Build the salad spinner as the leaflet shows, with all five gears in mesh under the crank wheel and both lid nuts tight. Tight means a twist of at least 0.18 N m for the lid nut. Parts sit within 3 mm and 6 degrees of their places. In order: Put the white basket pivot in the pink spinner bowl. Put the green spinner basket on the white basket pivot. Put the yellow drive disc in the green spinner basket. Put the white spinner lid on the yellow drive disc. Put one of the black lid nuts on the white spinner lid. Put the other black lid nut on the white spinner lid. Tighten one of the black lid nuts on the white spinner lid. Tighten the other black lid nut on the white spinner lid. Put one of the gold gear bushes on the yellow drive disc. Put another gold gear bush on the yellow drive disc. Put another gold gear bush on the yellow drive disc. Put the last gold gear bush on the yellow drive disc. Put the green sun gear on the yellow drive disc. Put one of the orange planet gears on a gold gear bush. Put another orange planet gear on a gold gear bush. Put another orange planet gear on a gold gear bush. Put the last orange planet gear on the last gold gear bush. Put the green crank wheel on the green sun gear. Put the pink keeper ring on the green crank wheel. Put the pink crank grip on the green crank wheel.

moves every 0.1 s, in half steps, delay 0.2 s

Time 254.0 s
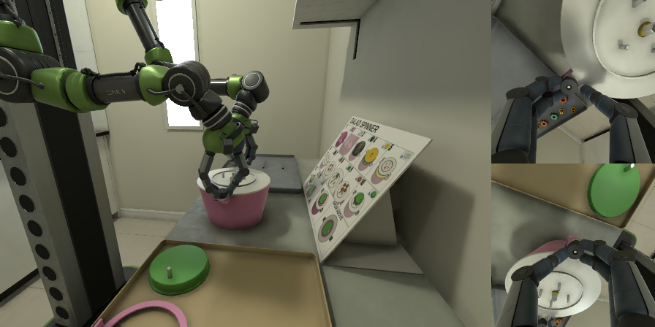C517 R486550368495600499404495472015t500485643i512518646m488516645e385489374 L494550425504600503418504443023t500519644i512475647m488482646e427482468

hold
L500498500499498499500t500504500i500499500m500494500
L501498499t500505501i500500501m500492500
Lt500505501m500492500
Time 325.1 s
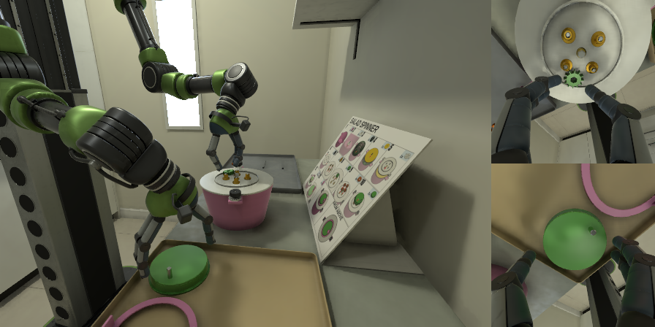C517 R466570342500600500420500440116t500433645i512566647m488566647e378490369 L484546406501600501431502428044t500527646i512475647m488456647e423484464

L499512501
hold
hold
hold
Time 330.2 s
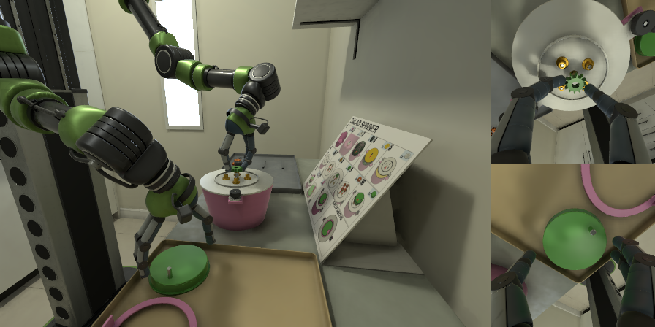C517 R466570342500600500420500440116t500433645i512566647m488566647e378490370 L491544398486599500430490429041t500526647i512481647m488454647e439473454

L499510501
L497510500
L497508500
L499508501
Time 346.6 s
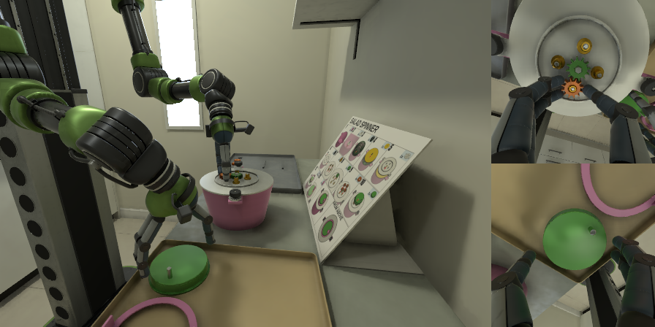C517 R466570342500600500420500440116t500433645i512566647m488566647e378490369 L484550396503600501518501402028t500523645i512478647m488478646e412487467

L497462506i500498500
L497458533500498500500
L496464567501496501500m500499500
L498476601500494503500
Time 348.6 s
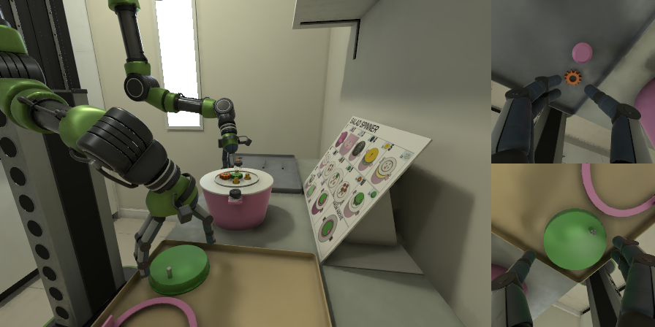C517 R466570342500600500420500440116t500433645i512566647m488566647e378490369 L483570451499600502530502405034t500526645i512475647m488475646e396491483

hold
hold
L499516501t500502500i500499500m500499500
L501530501500502500500
L501536501
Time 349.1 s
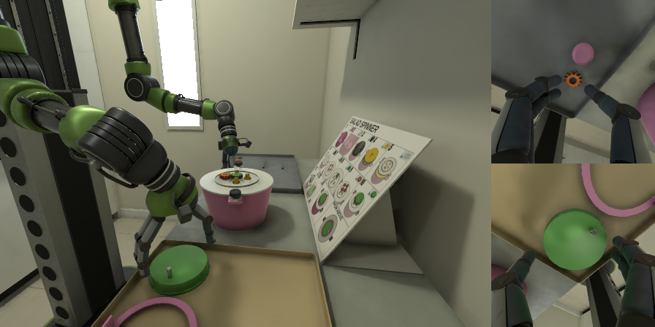C517 R466570342500600500420500440116t500433645i512566647m488566647e378490369 L483571451499600502530502405034t500526645i512475647m488475646e397491483

L500530500
L499518501
L499508501
hold
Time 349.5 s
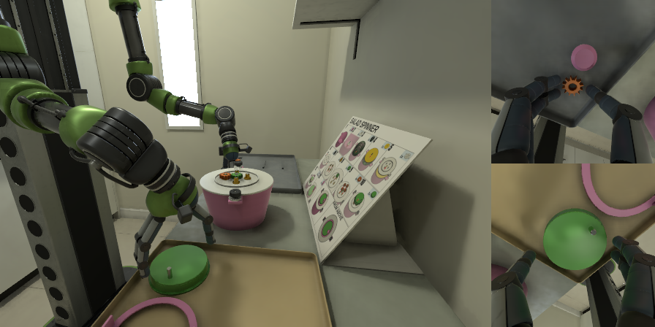C517 R466570342500600500420500440116t500433645i512566647m488566647e378490369 L484577451499600502529502404036t500528645i512474647m488474646e399491482

hold
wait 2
L499502501499500499500t500496500i500505499m500504500
Lt500495500i500506499
L497502500497498500500i500506500m500504500
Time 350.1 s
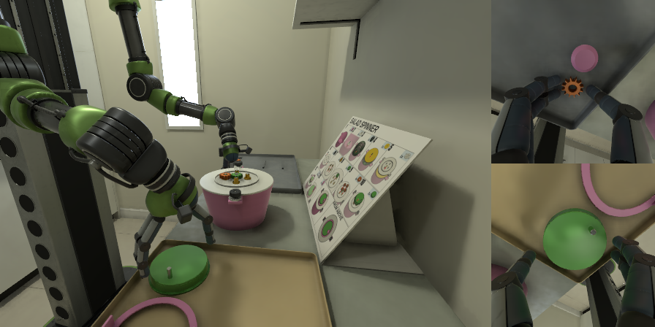C517 R466570342500600500420500440116t500433645i512566647m488566647e378490369 L484577451499600502529502404037t500528645i512474647m488474646e399491482

Lt500495500i500505500m500504500
L497502500500500500500t500495500i500504500m500504500
Lt500498500i500505500m500504500
Lt500501500i500500499m500501500
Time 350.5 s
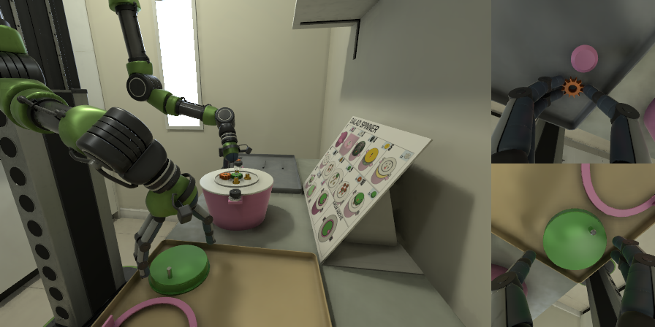C517 R466570342500600500420500440116t500433645i512566647m488566647e378490369 L484578451500600501529501404027t500524645i512479647m488478646e399491482

L497502503500500500500t500496499i500503499m500502499
Lt500495498
hold
Lt500495499i500503499
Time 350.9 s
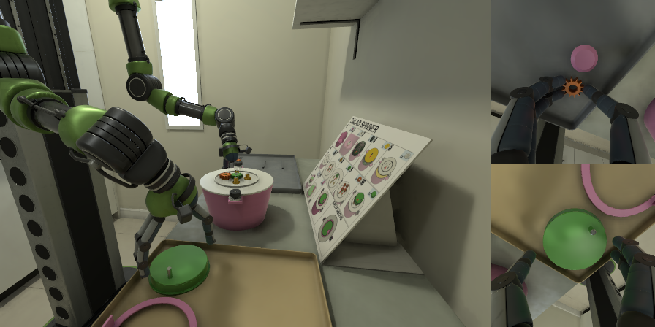C517 R466570342500600500420500440116t500433645i512566647m488566647e378490369 L484578451500600501529501404026t500523646i512480646m488480647e399491482

L497500500
L497496500
L497490500i500504499
L499482501
L500478500
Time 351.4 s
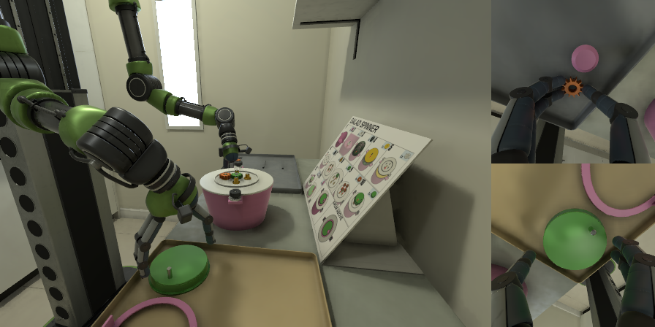C517 R466570342500600500420500440116t500433645i512566647m488566647e378490369 L483578451500600501529501404025t500522645i512480646m488480646e399491482

L497480500
L497484500
hold
hold
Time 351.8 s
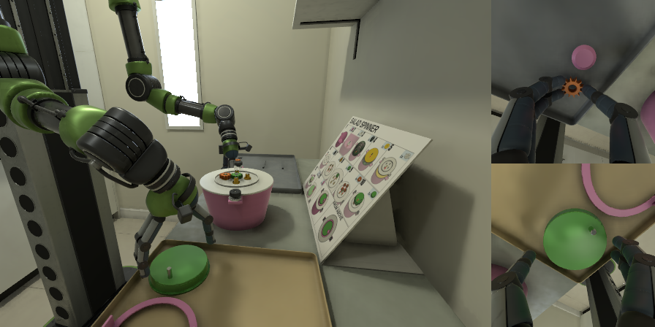C517 R466570342500600500420500440116t500433645i512566647m488566647e378490369 L484575451500600501529501404025t500522645i512480646m488479646e398491483

hold
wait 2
L499476501
L500452497
L504420484500506500500
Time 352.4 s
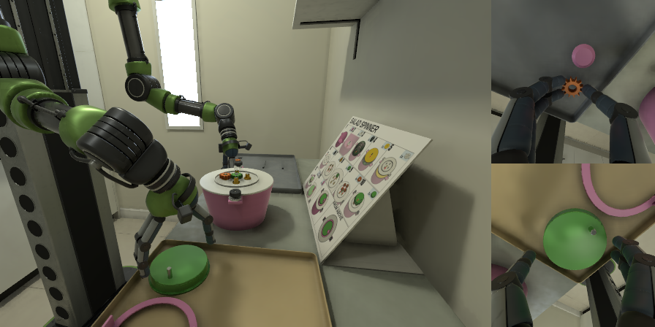C517 R466570342500600500420500440116t500433645i512566647m488566647e378490369 L483574451500600501529501404025t500522645i512480646m488479646e397491483

L507396469500510500500
L513380453500516500500
L516378438500520500500
L522396417500528500500
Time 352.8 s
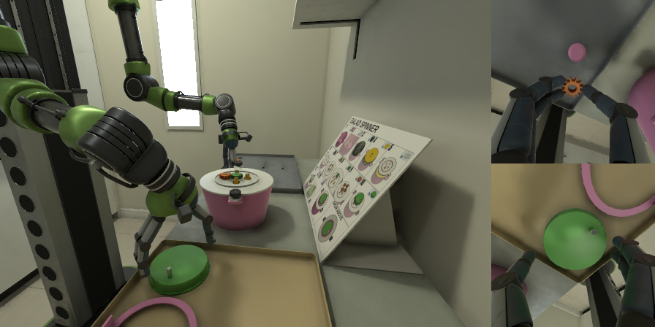C517 R466570342500600500420500440116t500433645i512566647m488566647e378490369 L484563449500600501527501404025t500522645i512480646m488479646e396491483

L526420397500534500500
L531450380500540500500
L535474370499544499500
L536488362499546499500
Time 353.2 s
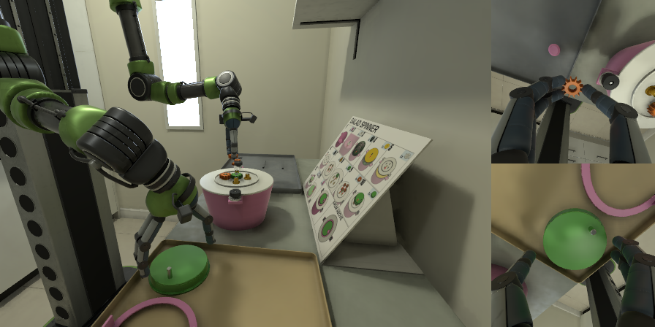C517 R466570342500600500420500440116t500433645i512566647m488566647e378490369 L488545437501600501513501401025t500522645i512480646m488479646e403491480

L536494362499546499500
L535494367499544499500
L531496377499540499500
L524504405499530499500
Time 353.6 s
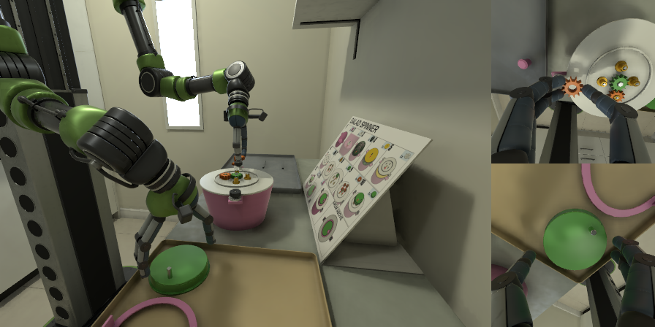C517 R466570342500600500420500440116t500433645i512566647m488566647e378490369 L494542414501600501487501401025t500522645i512480646m488479646e418486470

L514512440499520499500
L506514470
hold
L500502497
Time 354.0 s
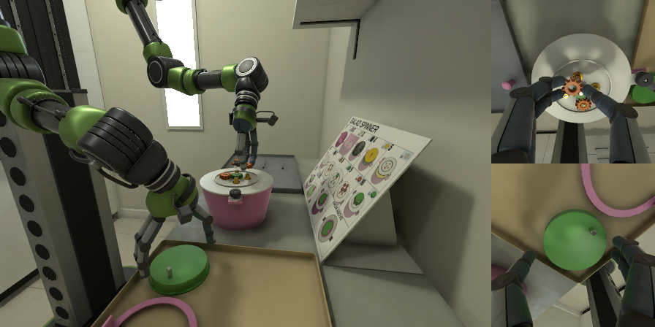C517 R466570341500600500420500440116t500433645i512566647m488566647e378490370 L499543397502600501468501405025t500522645i512480646m488479646e430479459

hold
L499498501499500499500
hold
hold
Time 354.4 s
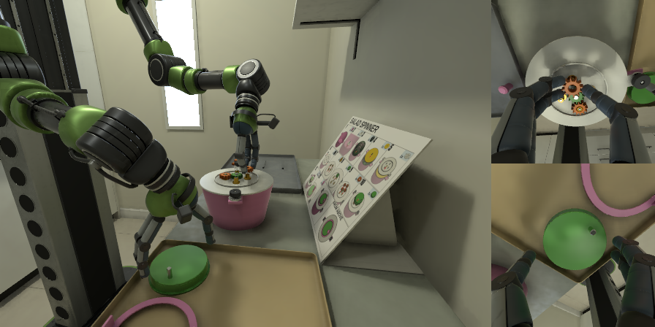C517 R466570342500600500420500440116t500433645i512566647m488566647e378490370 L499544395502600500467501406025t500522645i512480646m488479646e431478458

hold
L500502503
L500506503500502500500
L500510503
L499512501
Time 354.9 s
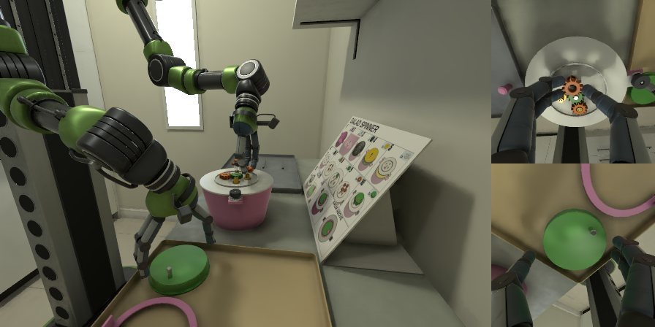C517 R466570342500600500420500440116t500433645i512566647m488566647e378490370 L499545395502600500467501406025t500522645i512480646m488479646e431479458

L497512503
L497512503
L497510503
L499510501
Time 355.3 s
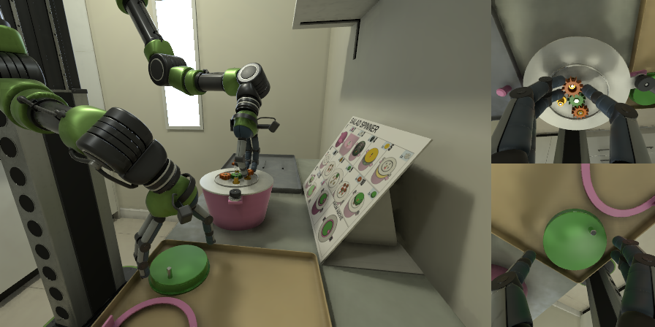C517 R466570342500600500420500440116t500433645i512566647m488566647e378490370 L499547395502600500466501406025t500522645i512480646m488479646e432478458

L499510501
L499510501
L497510503
hold
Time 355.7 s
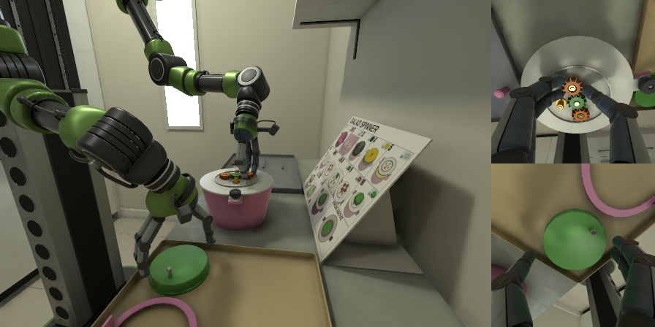C517 R466570342500600500420500440116t500433645i512566647m488566647e378490370 L499549396502600500466501406025t500522645i512480646m488479646e432478458

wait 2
Lt500498500i500503500
Lt500499500i500501500m500501500
Lt500501500i500499500m500499500
L497502503500502500500t500502500i500497500m500497500
Lt500503500i500497500m500496500
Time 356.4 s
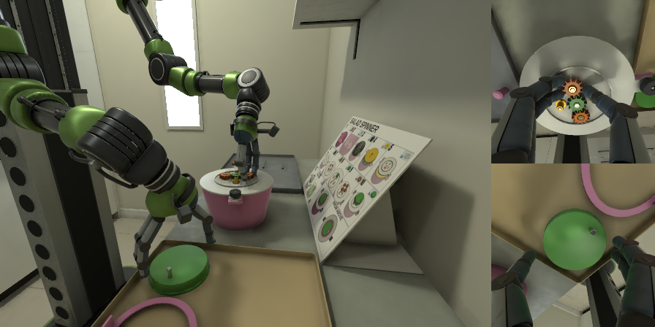C517 R466570342500600500420500440116t500433645i512566647m488566647e378490369 L499549396502600500466501406025t500523646i512480647m488480646e432478458

L499498501500500500500i500497500
L499478501i500497500
L497460506
L493456537
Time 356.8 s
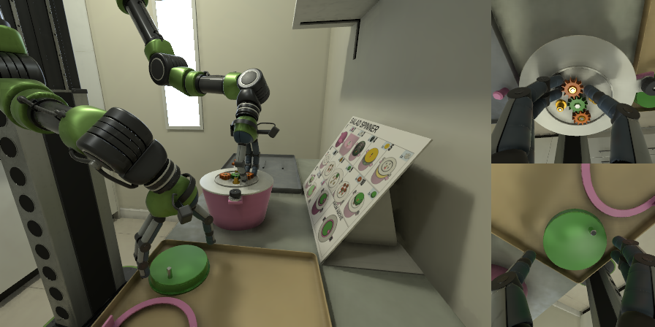C517 R466570341500600500420500440116t500433645i512566647m488566647e378490369 L499550396502600500465501406032t500525646i512477647m488476646e432478458

L491464573
L488478608500502500500
L485488627
L484494637501502501500
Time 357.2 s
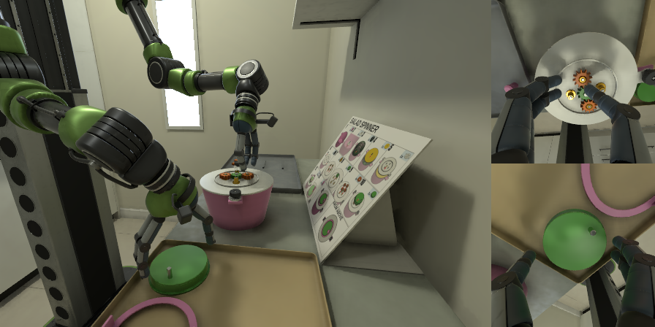C517 R466570341500600500420500440116t500433645i512566647m488566647e378490370 L499544402503600500466501406033t500526646i512475647m488475646e429480461

L482498638
L484500637501502501500
L484504637
L484508637
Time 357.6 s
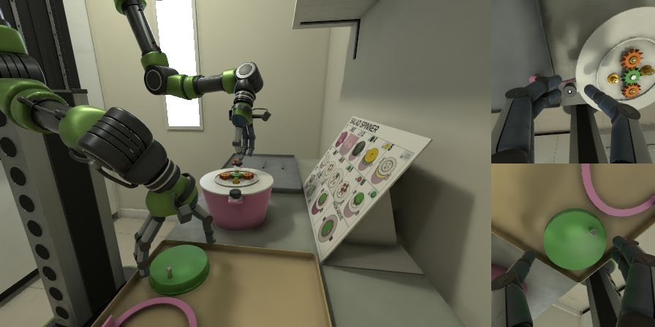C517 R466570342500600500420500440116t500433645i512566647m488566647e378490369 L496543425502600500465501406033t500526646i512475647m488475646e421485471

L484516637
L485522635504498501500
L485528635504496501500
L484530634
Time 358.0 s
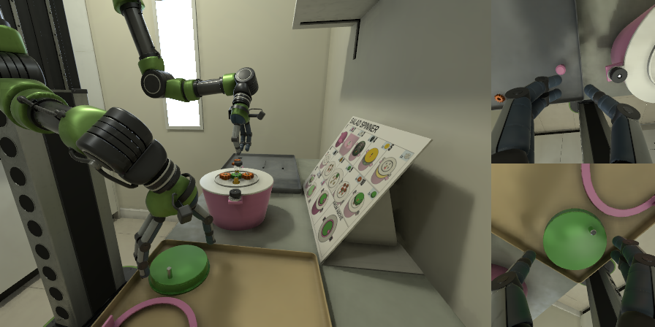C517 R466570342500600500420500440116t500433645i512566647m488566647e378490369 L494544447502600500464500407033t500526646i512475647m488475646e415488479

L484532634501496501500
L484532634501496501500
L485532632501494501500
L485532632
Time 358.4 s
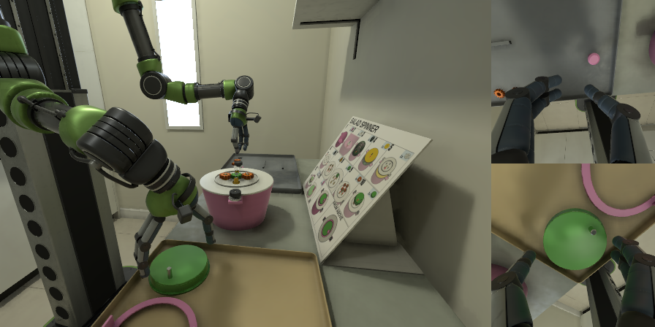C517 R466570342500600500420500440116t500433645i512566647m488566647e378490369 L492549469501600500466501406033t500526646i512475647m488475646e411489484

L484532634503496500500
L484532634503496500500
L484532634503496500500
L485530632503496500500
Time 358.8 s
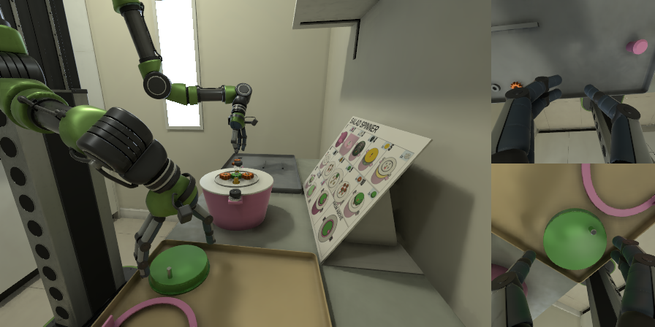C517 R466570342500600500420500440116t500433645i512566647m488566647e378490369 L489555492501600501469501405033t500526646i512475647m488475646e410489488

L485530632503496500500
L485530632503496500500
L485532627
L486540604503506500500
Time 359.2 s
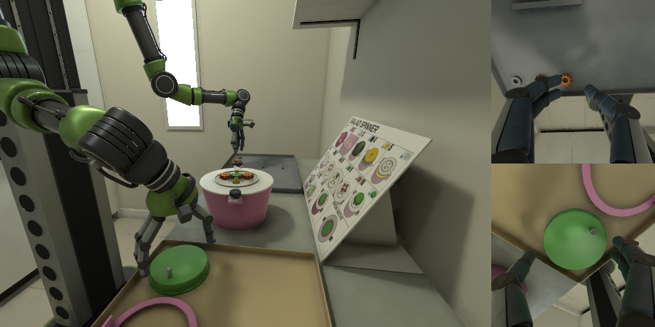C517 R466570342500600500420500440116t500433645i512566647m488566647e378490369 L487561514501600501471501404033t500526646i512475647m488475646e414488494

L491546573501516501500
L493542540501520501500
L495530517501520501500
L496518504
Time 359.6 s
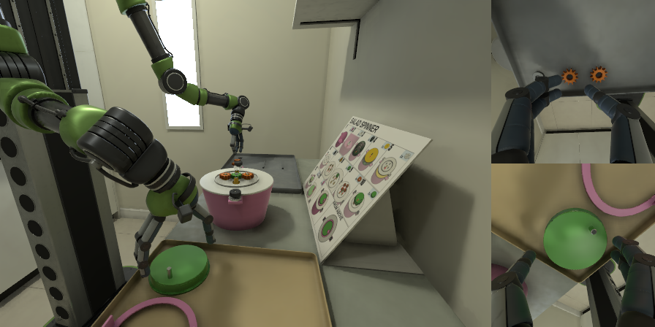C517 R466570342500600500420500440116t500433645i512566647m488566647e378490369 L485568530501600501467502406033t500526646i512475647m488475646e420485502

hold
hold
L499500499501502499500
hold
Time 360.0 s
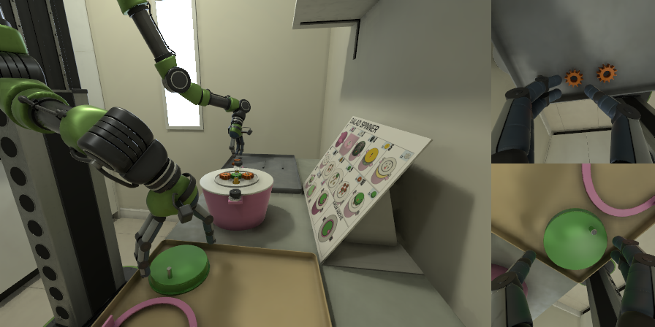C517 R466570342500600500420500440116t500433645i512566647m488566647e378490369 L485571532501600502460502408033t500526646i512475647m488475646e423483504

hold
L499498499500500500500
hold
hold
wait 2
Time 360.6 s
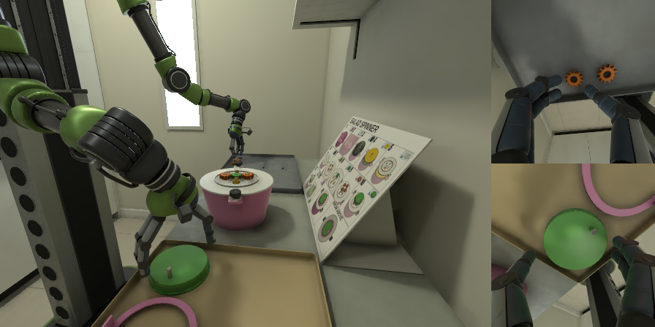C517 R466570342500600500420500440116t500433645i512566647m488566647e378490369 L485571532501600502460502408033t500526646i512475647m488475646e423483504

L497498497
hold
hold
L497498497
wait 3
L496514499t500502500i500499500m500498501
L494530500
L494536500
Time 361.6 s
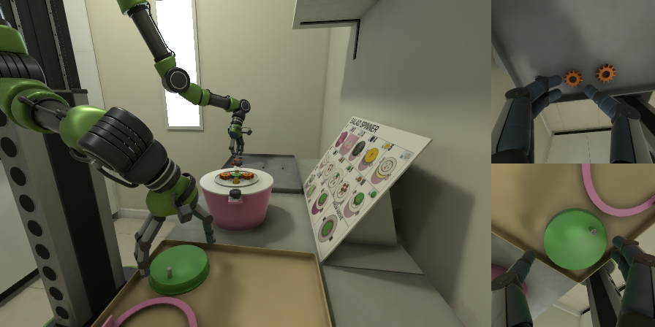C517 R466570342500600500420500440116t500433645i512566647m488566647e378490369 L485571531501600502460502408033t500526646i512475647m488475646e423483504

L497530500m500499500
L497520500
hold
hold
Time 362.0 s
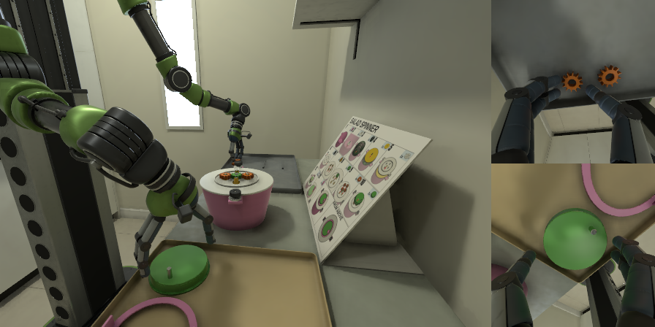C517 R466570342500600500420500440116t500433645i512566647m488566647e378490369 L485576531501600502460502408036t500528646i512474647m488474647e425482505

hold
hold
L497500500499500501500t500495500i500506500m500505500
L497502500497500500500
L499502501497500500500t500495500m500506500
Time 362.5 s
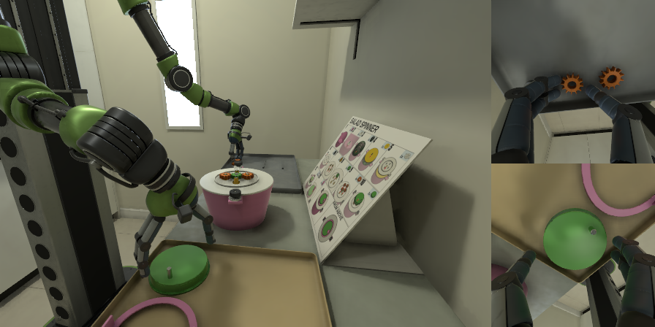C517 R466570342500600500420500440116t500433645i512566647m488566647e378490369 L485577531501600502460502408036t500527645i512474647m488473647e426482506

Lt500495500i500506500m500506500
L500500500t500499500i500501500m500506500
Lt500501500m500506500
Lt500501500m500506500
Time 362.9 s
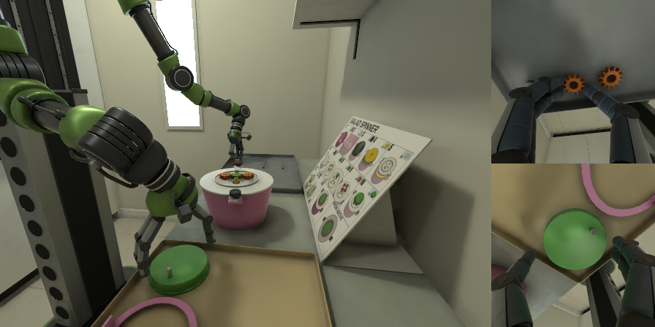C517 R466570342500600500420500440116t500433645i512566647m488566647e378490369 L484578531500600500460501408028t500524646i512479647m488479647e427481506

Lm500506500
Lm500506500
Lt500499499i500502499m500501499
Lt500495499i500505499m500503499
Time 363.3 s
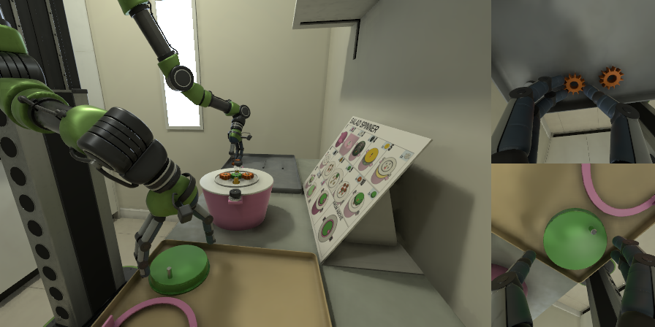C517 R466570342500600500420500440116t500433645i512566647m488566647e378490369 L485578531500600501460501408025t500524646i512479647m488486647e427481506

Lt500494498
L497496500t500495499i500504499m500503499
L497490500
L497482500
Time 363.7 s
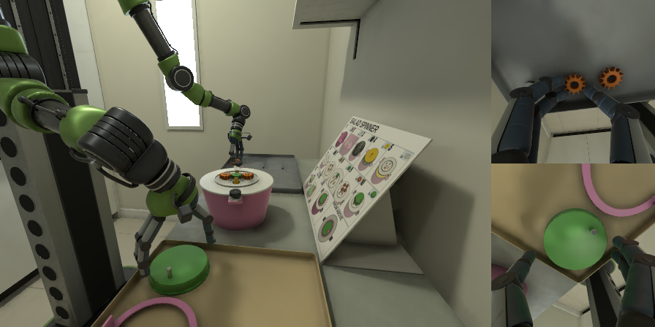C517 R466570342500600500420500440116t500433645i512566647m488566647e378490369 L485578531500600501460501408023t500524645i512480647m488487647e427481506

L499476499
L499478499
L499484499
L499490499
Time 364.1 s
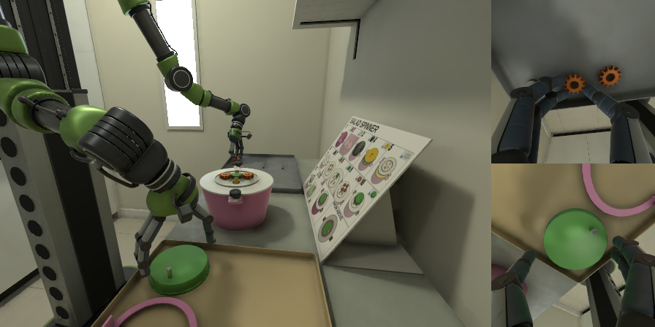C517 R466570342500600500420500440116t500433645i512566647m488566647e378490369 L485576531500600501460501408023t500524645i512480647m488487647e425482506

hold
hold
hold
hold
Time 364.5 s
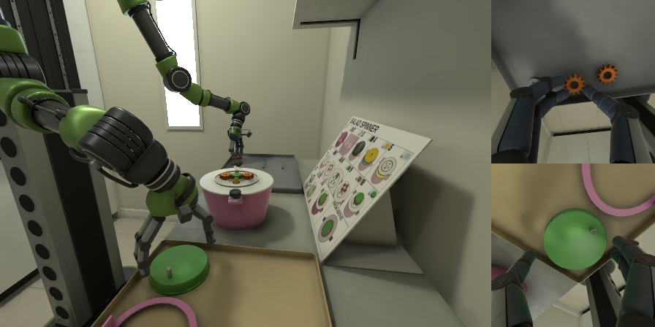C517 R466570342500600500420500440116t500433645i512566647m488566647e378490369 L485574531501600501460501408023t500524645i512480647m488487647e424483505

L497482500500498500500
L499464499500494500500
L499454486500482500500
L498452466500474500500
L500454429
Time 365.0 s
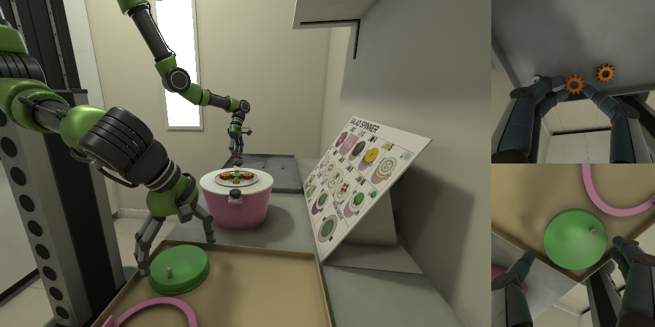C517 R466570342500600500420500440116t500433645i512566647m488566647e378490369 L485570531501600501462501408023t500524645i512480647m488487647e423483504

L502458394
L504460371500500500500
L505462361500504500500
L505462358499506499500
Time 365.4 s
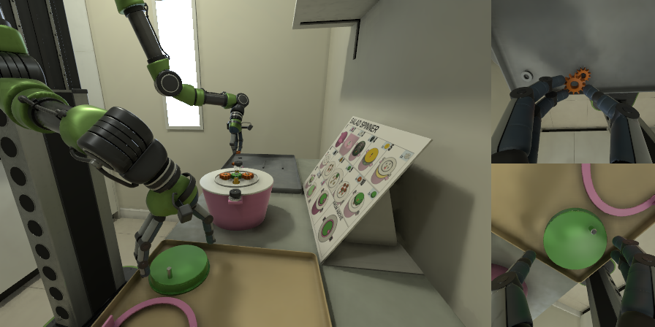C517 R466570342500600500420500440116t500433645i512566647m488566647e378490369 L485563519500600501471501404023t500524645i512480647m488487647e416487498

L505462358499506499500
L503462360499508499500
L505462361499510499500
L503462360499516499500
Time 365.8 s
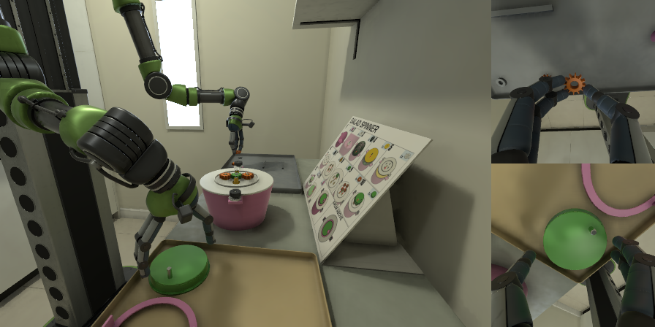C517 R466570342500600500420500440116t500433645i512566647m488566647e378490369 L487557496500600502468502405023t500524645i512480647m488487647e410489490

L506462360499520499500
L506462360499522499500
L506462360497522500500
L506462360497524500500
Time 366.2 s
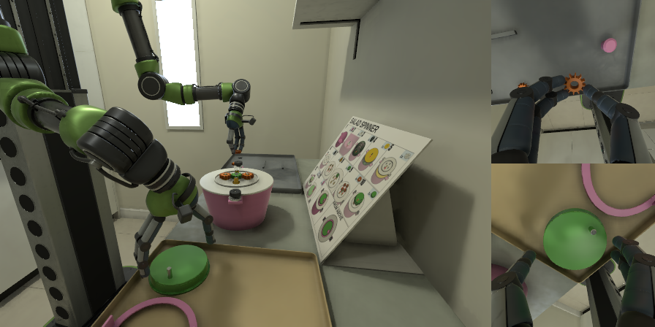C517 R466570342500600500420500440116t500433645i512566647m488566647e378490369 L488551472501600502460502408023t500524645i512480647m488487647e408490485

L505462358497526500500
L505468358499530499500
L505474358499536499500
L506484362499542499500
